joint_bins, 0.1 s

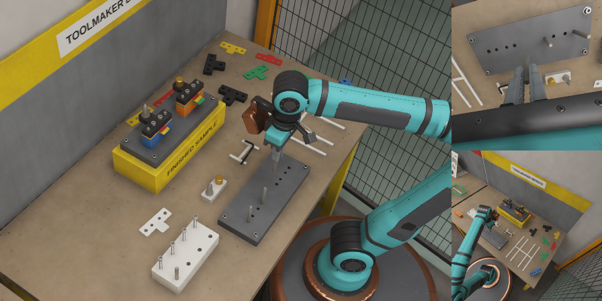R joints -17 -29 116 1 93 26, 344 90 186, 0 1 -100, 15 99 1, 9. Camera 147 1043 1292, 22 -62 -76, -91 -41 7

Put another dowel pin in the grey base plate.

132 126 134 128 123 124 0
